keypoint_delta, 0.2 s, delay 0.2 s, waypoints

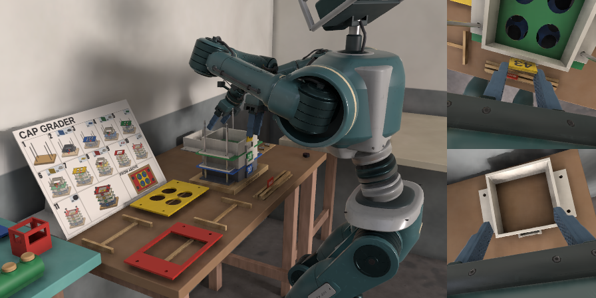R -27 484 1734, -49 82 29, 51 0 86, 92. L 93 415 1382, -16 98 -7, 48 14 87, 39. Base. Camera 584, 0 32 95, 100 0 0

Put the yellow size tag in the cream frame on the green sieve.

R500500501 L497507502499499495504501505 B500500500
